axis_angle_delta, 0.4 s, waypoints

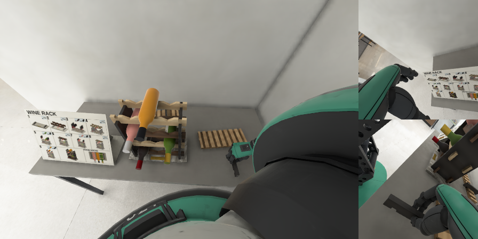R 175 -411 67, -1 0 -100, 49 87 0, 8, tips 15 36 124, 24 58 125, 6 59 125, -10 40 60, -21 39 54. L 484 355 626, 0 0 -100, -100 0 0, 96, tips 15 12 123, 21 -106 124, 4 -106 125, -13 -107 122, -28 -104 102. Base. Head -27 50. Camera 71 -35 719, 57 -29 -77, -45 -89 0

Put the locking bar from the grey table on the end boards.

right position: 0.0 0.0 1.0; rotation: 0.79 0.56 0.25 0.1; gripper: 0.0; thumb: 0.1 1.0 -0.3; index: -0.1 -0.5 -0.1; middle: 0.0 -0.4 -0.2; ring: 0.0 0.2 -0.4; little: 0.0 0.1 -0.2
left position: 0.0 0.0 0.0
base: 0.0 0.0 0.0
head: 0.1 0.0
